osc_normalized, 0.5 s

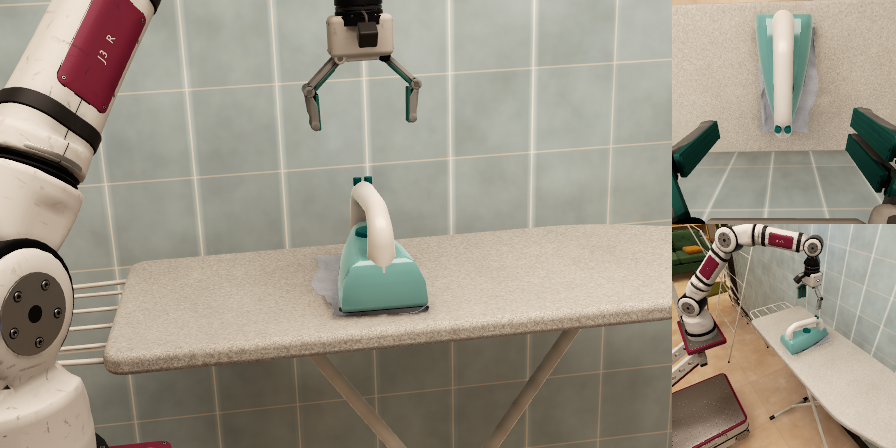R 749 -398 1111, 0 -1 -100, 3 100 -1, 120. Camera -384 -213 1302, 95 -12 -28, -14 -99 -5

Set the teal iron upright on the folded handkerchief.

done
